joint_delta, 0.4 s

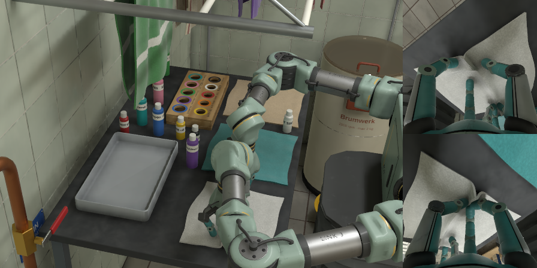R joints 91 20 -92 104 -124 106 51, 457 -37 14, 0 0 -100, -100 0 0, 1, tips 0 -12 143, 5 5 142, -5 4 141. L joints 83 32 -81 110 -135 121 35, 459 126 20, 0 1 -100, 100 0 0, 50, tips 0 33 147, 28 -17 147, -28 -16 147. Torso joints 173. Base. Camera 313 1123 1027, 18 -80 -57, -97 -23 3

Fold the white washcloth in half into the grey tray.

R499500499498500500498518t500522486i476484478m524486479 L491501497498495492501499t500499500i499501500m500500500 B500500500
